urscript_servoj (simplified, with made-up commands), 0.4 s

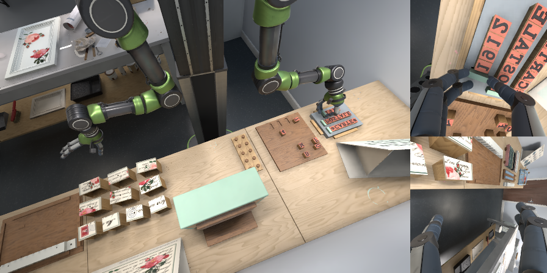R joints 70 -15 125 0 -100 0, 217 -595 1083, 26 -72 -65, 22 -61 76, 126, tips 0 -75 146, 12 74 147, -12 74 147. L joints 95 0 83 44 -71 102, 127 631 902, 8 1 -100, 89 45 7, 26, tips 0 23 145, 12 -24 147, -12 -16 145. Torso joints 828. Base. Camera 611 -22 1799, -46 -2 -89, 15 98 -10
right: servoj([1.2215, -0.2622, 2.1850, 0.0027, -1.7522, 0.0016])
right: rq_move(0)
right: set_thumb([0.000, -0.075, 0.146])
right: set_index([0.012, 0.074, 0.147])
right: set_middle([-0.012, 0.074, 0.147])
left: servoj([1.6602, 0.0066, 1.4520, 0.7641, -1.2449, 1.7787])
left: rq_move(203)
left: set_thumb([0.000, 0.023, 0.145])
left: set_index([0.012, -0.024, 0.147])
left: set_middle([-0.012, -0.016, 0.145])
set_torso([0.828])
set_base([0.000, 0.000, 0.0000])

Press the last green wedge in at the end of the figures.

left: servoj([1.6253, 0.0096, 1.4428, 0.7102, -1.2155, 1.8078])
left: rq_move(234)
left: set_thumb([0.000, 0.016, 0.143])
left: set_index([0.012, -0.013, 0.144])
set_base([0.000, 0.000, 0.0001])
